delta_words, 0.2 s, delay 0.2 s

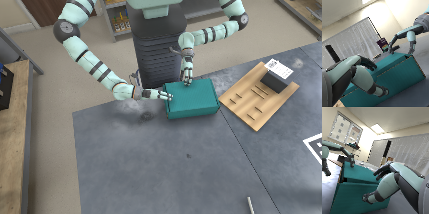R 11 646 403, 71 67 20, 67 -57 -48, 53, tips 13 5 104, 18 74 105, 3 68 105. L 101 650 494, -16 80 -59, -22 55 81, 60, tips 13 -3 105, 18 -75 105, 3 -78 105. Base. Camera 1483, -1 88 47, 100 2 0

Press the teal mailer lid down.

R right 0 tipaway 0 open 3t500500500i500500500m500506500 L down 9 tipaway 0 close 2t500500500i500501500m500504500 B500500500
